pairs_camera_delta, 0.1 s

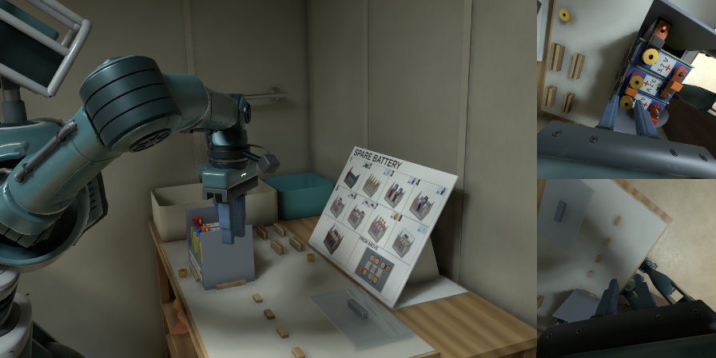R -61 94 859, 3 97 23, -43 22 -88, 28. L -109 76 1242, 5 97 23, -86 16 -49, 27. Base. Camera 1289, -5 -97 -23

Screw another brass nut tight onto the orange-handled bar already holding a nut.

R: position x=+0 y=+0 z=+0 | L: position x=+0 y=+0 z=+0 rotation rx=+0.0 ry=+0.1 rz=+0.1 grip=-27 | base forward=+0 left=+0 turn_left=+0.0
